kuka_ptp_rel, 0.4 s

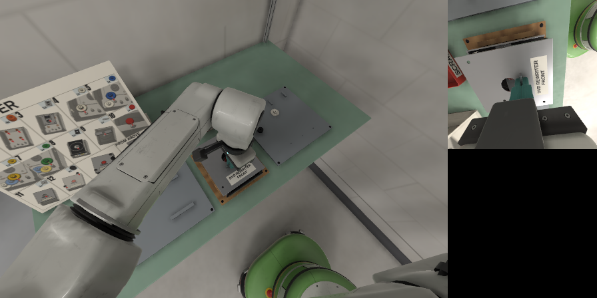R joints -70 83 108 128 -72 -81 30, 621 40 89, 0 0 -100, -100 1 0, 3. Torso joints 506. Base. Head -34 64. Camera 493 160 538, 36 -25 -90, -57 -82 0

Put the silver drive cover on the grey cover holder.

PTP_REL {A1 -9.42, A2 -0.52, A3 -1.61, A4 -2.32, A5 -0.95, A6 -0.84, A7 11.98}
GRIP(0.3)
SET_torso({t1 1.6})
